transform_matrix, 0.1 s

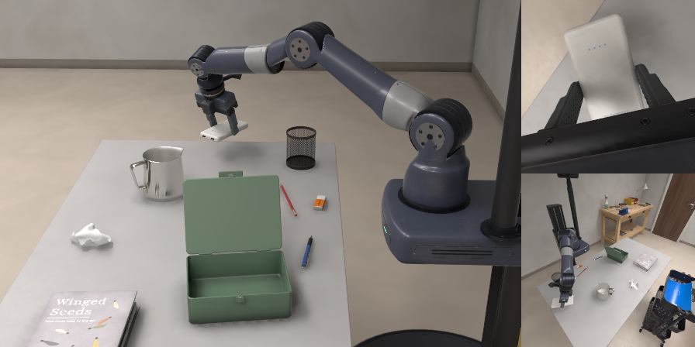R 588 -408 81, -18 -28 -94, -83 56 -1, 68. Camera 368 1576 887, 5 -90 -43, -100 -6 -1
matrix: -0.534 -0.827 -0.176 0.588 -0.777 0.563 -0.282 -0.408 0.332 -0.014 -0.943 0.081; gripper: 0.068

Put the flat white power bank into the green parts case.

matrix: -0.476 -0.865 -0.156 0.584 -0.814 0.501 -0.294 -0.381 0.332 -0.013 -0.943 0.119; gripper: 0.055
